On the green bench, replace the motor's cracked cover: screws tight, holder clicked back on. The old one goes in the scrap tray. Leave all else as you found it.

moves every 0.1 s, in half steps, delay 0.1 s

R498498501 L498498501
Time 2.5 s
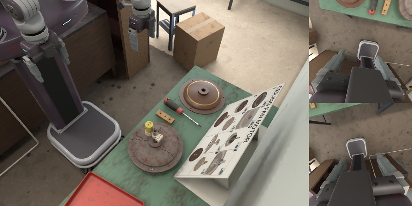C553 R416639389500600500437500422094e376528408 L487655444500600500437500422094e453541466

L502508496498500497500
L511522488494500492496
L521538478491500487500
L533552470486498480497
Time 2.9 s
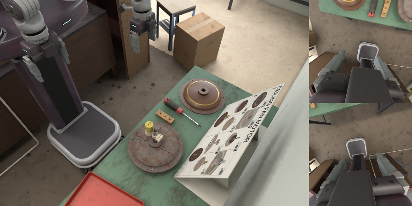C553 R416639389500600500437500422094e376528408 L490659441505600497437500422090e455544464

L541560464483498475500
L541562464482500474497
L538560467481500472500
L533556470481498472497
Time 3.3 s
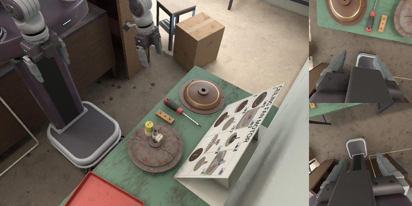C553 R416639389500600500437500422094e376528408 L499673434522596485438502422084e462554459

L527550472481498472500
L519550472479500473497
L514548475479500473500
L511544478479500473497
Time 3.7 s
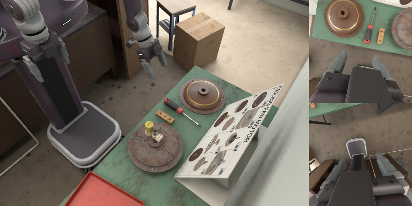C553 R416639389500600500437500422094e376528408 L504684428539588472439502421078e466567454

L507538483479500473500
L503532486477500474497
L496528491478500476500
L490522492478500476500
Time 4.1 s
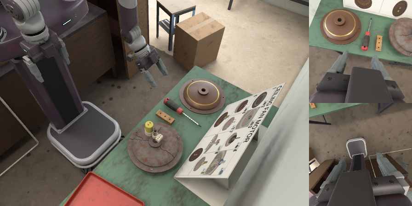C553 R416639389500600500437500422094e376528408 L505692424554574460440501420072e468580452

L489516495481500477500
L489510498485500481500
L493504500490500490500
L496500501495500496503
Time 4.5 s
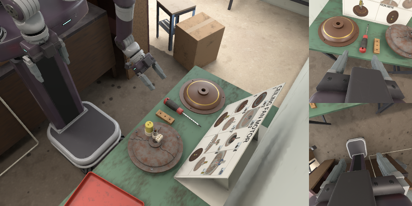C553 R416639389500600500437500422094e376528408 L503695423562562453440500420072e468590450

hold
L498498501500500500495
hold
L498498501
